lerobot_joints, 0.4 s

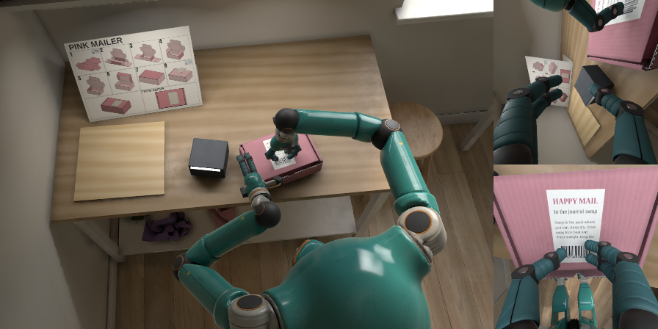R joints 87 42 -53 95 76 -102 161, 514 -91 899, 4 0 -100, -8 -100 0, 26, tips 0 -22 145, 12 21 146, -12 23 147. L joints 62 30 -43 137 1 -106 58, 495 52 987, 88 -12 -47, -46 6 -88, 40, tips 0 29 146, 12 -28 147, -12 -28 147. Torso joints 436. Base. Camera -83 288 2286, 40 -17 -90, -44 -90 -3
{"right_j1.pos": 86.9, "right_j2.pos": 42.2, "right_j3.pos": -52.9, "right_j4.pos": 94.5, "right_j5.pos": 76.1, "right_j6.pos": -102.0, "right_j7.pos": 160.5, "right_grip.pos": 21, "right_thumb_x.pos": 0.0, "right_thumb_y.pos": -21.9, "right_thumb_z.pos": 145.1, "right_index_x.pos": 11.5, "right_index_y.pos": 20.9, "right_index_z.pos": 146.4, "right_middle_x.pos": -11.5, "right_middle_y.pos": 22.5, "right_middle_z.pos": 146.5, "left_j1.pos": 61.7, "left_j2.pos": 30.2, "left_j3.pos": -42.8, "left_j4.pos": 137.1, "left_j5.pos": 1.1, "left_j6.pos": -106.1, "left_j7.pos": 57.6, "left_grip.pos": 32, "left_thumb_x.pos": 0.0, "left_thumb_y.pos": 28.8, "left_thumb_z.pos": 146.0, "left_index_x.pos": 11.5, "left_index_y.pos": -28.0, "left_index_z.pos": 146.8, "left_middle_x.pos": -11.5, "left_middle_y.pos": -28.1, "left_middle_z.pos": 146.7, "t1.pos": 435.5, "forward.pos": 0.0, "left.pos": 0.0, "turn_left.pos": 0.0}

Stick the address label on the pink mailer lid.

{"right_j1.pos": 84.8, "right_j2.pos": 42.3, "right_j3.pos": -53.5, "right_j4.pos": 96.5, "right_j5.pos": 74.8, "right_j6.pos": -101.0, "right_j7.pos": 161.8, "right_grip.pos": 22, "right_thumb_x.pos": 0.0, "right_thumb_y.pos": -23.6, "right_thumb_z.pos": 145.4, "right_index_x.pos": 11.5, "right_index_y.pos": 21.9, "right_index_z.pos": 146.4, "right_middle_x.pos": -11.5, "right_middle_y.pos": 21.8, "right_middle_z.pos": 146.3, "left_j1.pos": 61.6, "left_j2.pos": 30.2, "left_j3.pos": -42.9, "left_j4.pos": 136.8, "left_j5.pos": 1.1, "left_j6.pos": -105.9, "left_j7.pos": 57.6, "left_grip.pos": 31, "left_thumb_x.pos": 0.0, "left_thumb_y.pos": 28.9, "left_thumb_z.pos": 146.0, "left_index_x.pos": 11.5, "left_index_y.pos": -28.3, "left_index_z.pos": 146.7, "left_middle_x.pos": -11.5, "left_middle_y.pos": -28.3, "left_middle_z.pos": 146.7, "t1.pos": 435.4, "forward.pos": 0.0, "left.pos": 0.0, "turn_left.pos": 0.0}
